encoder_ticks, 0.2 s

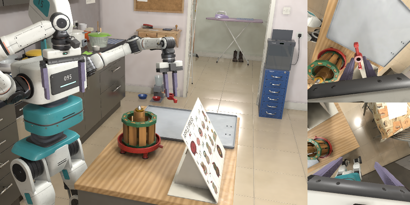R joints 144 45 -102 96 -49 112 -105, 360 -230 1260, 0 0 -100, -34 -94 0, 128. L joints 126 61 -112 90 -72 88 -8, 505 359 1109, 18 -12 -98, 58 82 1, 34. Torso joints 385. Base. Camera 1248 -1099 1679, -47 81 -35, 86 51 2
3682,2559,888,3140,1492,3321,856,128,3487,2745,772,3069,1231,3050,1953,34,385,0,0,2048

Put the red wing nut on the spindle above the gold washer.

3681,2561,888,3142,1492,3320,857,128,3481,2701,817,3089,1288,3066,1894,24,386,0,0,2048
